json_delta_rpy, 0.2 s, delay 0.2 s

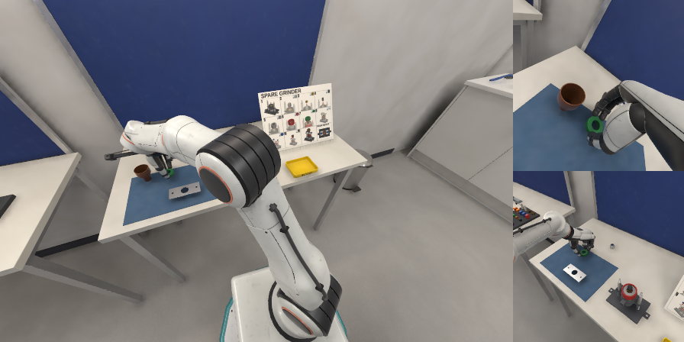R 646 397 40, 0 -1 -100, 99 11 0, 38, tips 21 36 177, 33 95 178, 9 96 178, -15 61 79, -31 60 72. Camera 20 138 592, 68 -17 -72, -25 -97 0

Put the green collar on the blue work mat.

{"arm": {"position": {"x": -0.5, "y": -0.8, "z": 0.0}, "grip": 0.17}}
